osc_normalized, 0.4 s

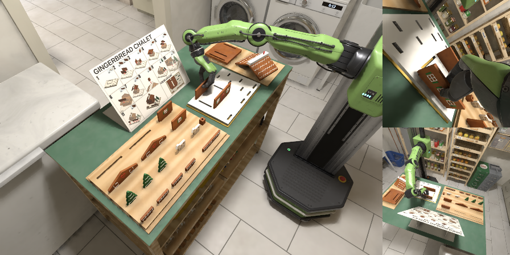R 360 -625 65, 35 5 -93, -20 98 -2, 2, tips 15 35 125, 19 53 126, 4 52 124, -12 50 120. Base. Camera 1078 -124 836, -48 -39 -78, -63 78 -1

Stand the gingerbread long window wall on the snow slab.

[0.001, 0.003, -0.021, 0.000, 0.000, 0.000, 1.00, -0.011, -0.126, 0.045, -0.002, 0.096, 0.042, -0.003, 0.013, 0.008, -0.003, 0.010, 0.009, 0.000, 0.000, 0.000]
